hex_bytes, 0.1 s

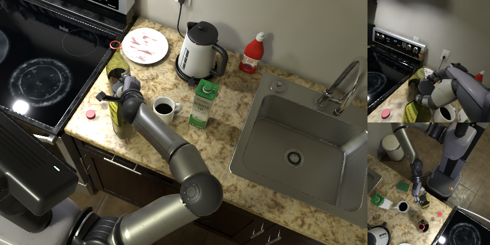R -117 897 589, -50 81 31, 36 -13 92, 30, tips 14 17 104, 19 59 105, 4 60 105, -8 34 50. Camera 2091, 8 88 47, 100 -9 0

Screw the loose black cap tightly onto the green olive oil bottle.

800800800800800800CAB7FA73F84080786781A7F686782080080780F
